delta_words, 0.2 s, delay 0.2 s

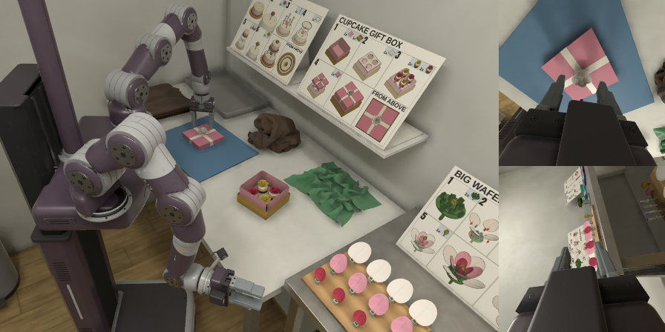R 66 863 545, 95 0 -32, 0 100 0, 47. L -156 898 1401, 0 100 0, 100 0 -9, 62. Base. Camera 983, 3 62 78, 100 -5 0

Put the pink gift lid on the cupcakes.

R right 0 tipaway 0 L down 37 cw 1 close 40 B500500500
